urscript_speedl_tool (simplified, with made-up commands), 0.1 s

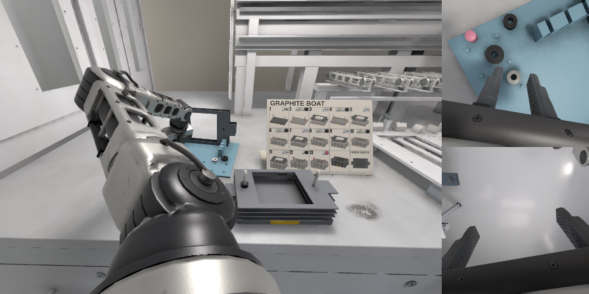R 244 236 -603, 0 100 0, -23 0 97, 110. L -196 366 678, -28 90 33, 77 0 64, 36. Base. Head 77 28. Camera 1259, 0 47 88, 100 0 0

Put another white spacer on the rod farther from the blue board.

right: speedl(in_tool([0.000, 0.000, 0.000, 0.00, 0.00, 0.00]), a=5)
right: rq_move(0)
left: speedl(in_tool([-0.003, -0.003, 0.017, 0.00, 0.00, 0.00]), a=5)
left: rq_move(172)
set_base([0.000, 0.000, 0.00])
set_head([0.00, 0.00])
